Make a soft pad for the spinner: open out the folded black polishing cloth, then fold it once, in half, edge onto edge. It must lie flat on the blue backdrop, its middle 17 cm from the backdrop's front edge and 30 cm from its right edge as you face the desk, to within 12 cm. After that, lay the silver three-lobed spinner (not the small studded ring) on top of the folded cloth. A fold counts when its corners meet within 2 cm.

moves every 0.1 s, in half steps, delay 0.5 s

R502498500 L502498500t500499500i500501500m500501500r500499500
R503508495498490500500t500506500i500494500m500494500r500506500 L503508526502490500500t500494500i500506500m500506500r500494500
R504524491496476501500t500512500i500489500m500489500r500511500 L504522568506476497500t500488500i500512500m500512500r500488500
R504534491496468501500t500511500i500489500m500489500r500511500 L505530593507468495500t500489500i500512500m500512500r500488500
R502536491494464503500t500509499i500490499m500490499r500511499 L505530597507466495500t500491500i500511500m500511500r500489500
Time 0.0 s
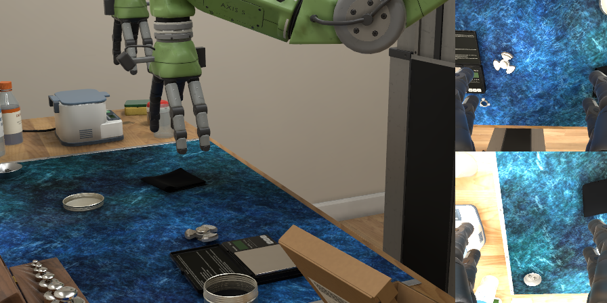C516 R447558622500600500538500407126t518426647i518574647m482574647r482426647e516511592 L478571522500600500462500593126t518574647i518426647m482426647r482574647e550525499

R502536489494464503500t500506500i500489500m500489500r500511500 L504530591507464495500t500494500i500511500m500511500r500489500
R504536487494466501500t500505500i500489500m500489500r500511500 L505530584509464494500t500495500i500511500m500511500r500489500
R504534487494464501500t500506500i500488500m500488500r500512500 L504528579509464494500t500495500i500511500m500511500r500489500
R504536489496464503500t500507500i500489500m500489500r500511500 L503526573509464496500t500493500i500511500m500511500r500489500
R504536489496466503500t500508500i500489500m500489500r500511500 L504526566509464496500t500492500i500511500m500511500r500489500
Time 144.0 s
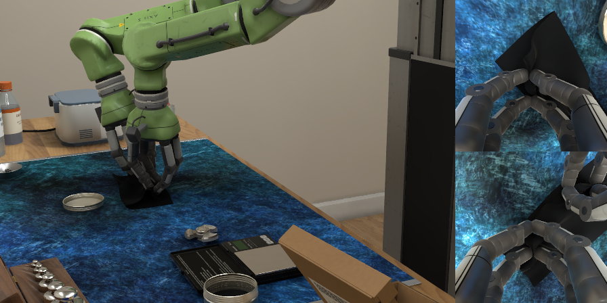C516 R454603580532594487463500407000t518496648i518506649m482510648r482494648e507518584 L464605558500599511406497535000t518505647i518490648m482495648r482505648e526512517

Lt500487493i500520490m500521489r500479489
Lt500485492i500523488m500523487r500477487
Lt500484491i500525487m500525486r500475486
Lt500483491i500526486m500527484r500473484
Li500527486
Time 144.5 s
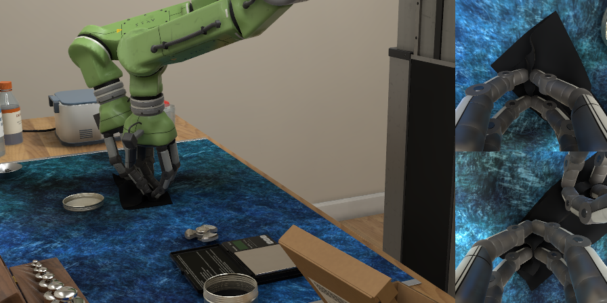C516 R453605579532594488463500407000t518496648i518506649m482510648r482494648e505518584 L463606558501599511406497535000t518504647i518490648m482495648r482505648e523509518

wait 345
R504500499t500517491i500473485m500474486r500525486 L506500497t500485492i500524487m500524486r500476486
R504500501t500510495i500483491m500481492r500517492 L507500495t500491495i500517493m500515492r500485492
Rt500497498i500499497m500496497r500500497 L507500495t500504499i500502498m500498498r500502498
R505500503t500499499i500499498m500495498r500501498 L508500497t500502500i500503499m500499499r500501499
Rt500494499i500504498m500500498r500495498 L508500497t500507500i500497499m500494499r500506499
R504500501t500498500i500502499m500499499r500498499 L508500497t500504500i500498500m500497500r500503500
R504498501t500493500i500506500m500505499r500492499 L508500497t500509500i500493500m500492500r500508500
R504498501t500498500i500503500m500503499r500497500 Lt500502500i500495500m500497500r500503500
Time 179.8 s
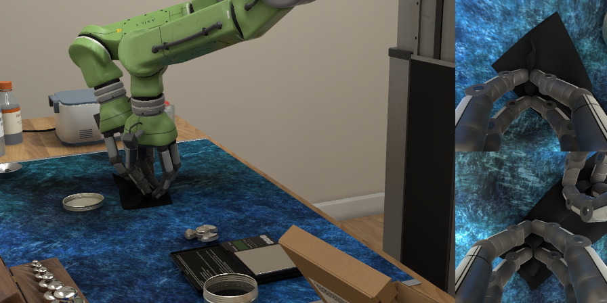C516 R454605580532594487463500407000t518494647i518507648m482509648r482493647e506518584 L463606558501599511406497535000t518507647i518491647m482494647r482507647e524510518

R502498502t500493500i500507500m500508500r500493500 L506498497t500505500i500489500m500493500r500507500
R502498502t500498500i500503500m500503501r500498501 Lt500501500i500492501m500497500r500503500
R502498502t500493500i500508500m500507501r500493501 L506498497t500507500i500487500m500492500r500508500
Rt500498500i500503500m500502500r500498500 Lt500508500i500486500m500492500r500508500
R502498502t500493500i500508500m500507500r500493500 L504492499i500487500m500493500r500507500
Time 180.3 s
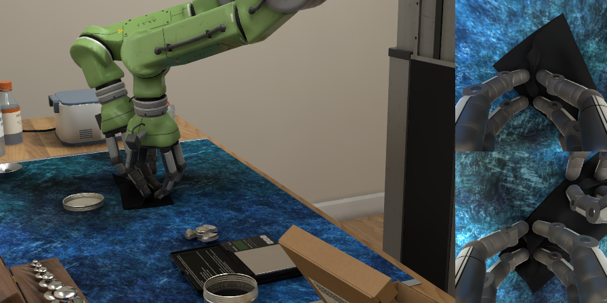C516 R454605580532594487463500407007t518488647i518511647m482512646r482487646e506518584 L464607557501599511406497535011t518515647i518488646m482487647r482513647e526512517

R502498502t500498500i500502500m500502500r500498500 L504484499
R502498502t500493500i500507500m500507500r500493500 L504478497i500500501
Rt500492500i500507500m500508500r500493500 L504476497i500506501
R502490502t500493500i500507500r500493500 L504476497
R502480502 L503480495i500505500
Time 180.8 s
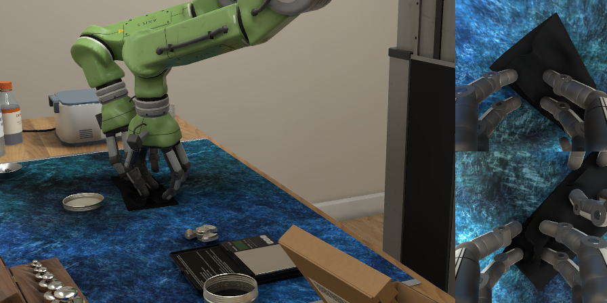C516 R454605581532594487463500407021t518482647i518519647m482518647r482481647e506518585 L465606557501599511406497535035t518523647i518472646m482478647r482522647e527513516

R502470502 L504482491
R502466500 L504484491
R502476500 L505492495
hold
L502498500
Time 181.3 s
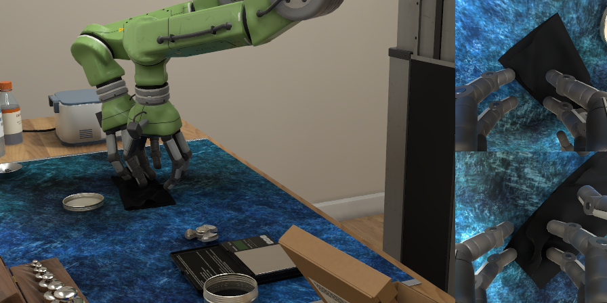C516 R454603582532594487463500407039t518472647i518528647m482528647r482472647e507518585 L465600556501599511406497535033t518524647i518475647m482476647r482524647e530515514

hold
L503498495500498500500t500502500i500498500m500497500r500503500
L509494482502486500500t500508500i500493500m500492500r500508500
L516492467504472501500t500512500i500489500m500488500r500512500
L521492460506466501500t500509500
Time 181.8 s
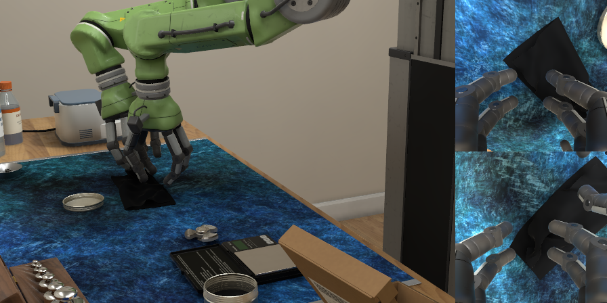C516 R454599582532594487463500407040t518472647i518528647m482528647r482472647e508517585 L466598555501599511406497535032t518524647i518476647m482476647r482524647e531516514

L521492460506466501500
L519492460506466501500i500497500
L519492460506466501500
L519492462506466499500
L519492460506466499500
